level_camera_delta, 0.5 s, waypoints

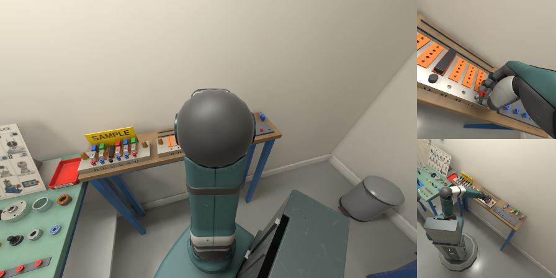R -16 534 569, 0 100 -1, -2 1 100, 9, tips 15 33 124, 24 56 126, 7 57 125. Base. Head -53 44. Camera 600, 0 69 72, 100 0 0

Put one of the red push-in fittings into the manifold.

R500508500498501501491t501506499i499495499m500498499 B500500500
